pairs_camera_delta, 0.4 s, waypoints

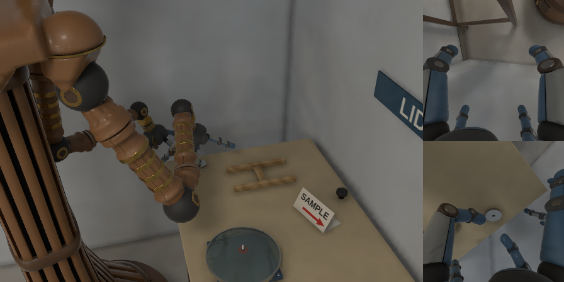R -54 60 1770, 18 61 77, -12 -77 63, 51, tips 0 -35 165, 145 0 158, 0 36 165, -146 0 157. L -212 68 2055, 38 71 59, -49 70 -52, 195, tips 0 110 179, 110 0 179, 0 -110 179, -110 0 179. Base. Camera 1911, -5 -82 -57

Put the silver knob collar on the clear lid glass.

R: position x=+9 y=+28 z=+38 rotation rx=-17.2 ry=-3.8 rz=+7.0 grip=+1 thumb thumb_x=+0 thumb_y=+0 thumb_z=+0 index index_x=+0 index_y=+0 index_z=-1 middle middle_x=+0 middle_y=+0 middle_z=+0 ring ring_x=+0 ring_y=+0 ring_z=+0 | L: position x=+0 y=+0 z=+0 rotation rx=+0.0 ry=+0.0 rz=+0.0 | base forward=+0 left=+0 turn_left=+0.0
